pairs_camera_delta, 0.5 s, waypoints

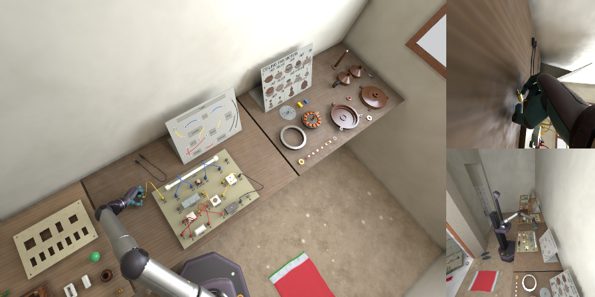R -422 262 1289, 60 33 73, 1 -91 40, 13, tips 17 27 106, 17 66 108, 6 44 74, -10 40 66, -21 39 60. Base. Camera 1323, 9 -40 -91

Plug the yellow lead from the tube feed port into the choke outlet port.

position x=+0 y=+1 z=+3 grip=+1 thumb thumb_x=+0 thumb_y=-1 thumb_z=+0 index index_x=+0 index_y=+0 index_z=+0 middle middle_x=+0 middle_y=+0 middle_z=+0 ring ring_x=+0 ring_y=+0 ring_z=-1 little little_x=+1 little_y=+0 little_z=-1 | base forward=+0 left=+0 turn_left=+0.0
